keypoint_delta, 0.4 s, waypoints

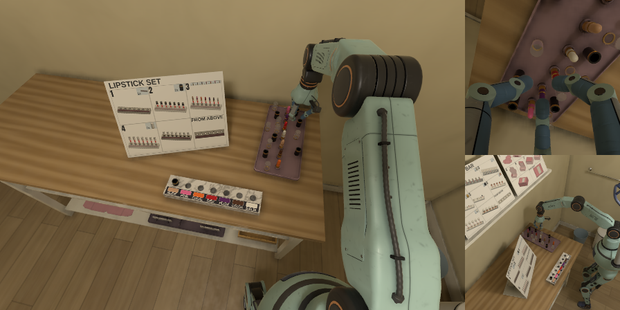R 261 628 617, 0 100 1, -97 0 25, 26, tips 0 -22 147, 18 11 146, -18 10 146. Base. Head -3 56. Camera 746, 0 83 56, 100 0 0

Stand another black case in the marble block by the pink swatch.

R538517539506500506497500504t500499500i500499500m500500500 B500500500 E497502
